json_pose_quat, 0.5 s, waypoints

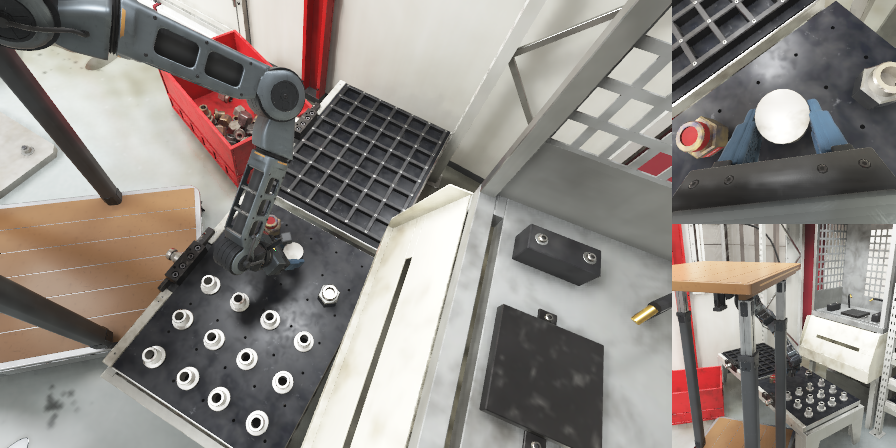R 667 -187 412, 63 24 -74, 35 -94 0, 55. Camera 600 -592 1342, 20 45 -87, 97 -21 11
{"arm": {"position": [0.667, -0.187, 0.412], "rotation": [0.067, -0.917, -0.166, -0.357], "gripper": 0.055}}

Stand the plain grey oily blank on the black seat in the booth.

{"arm": {"position": [0.705, -0.260, 0.582], "rotation": [0.027, -0.927, -0.063, -0.367], "gripper": 0.046}}
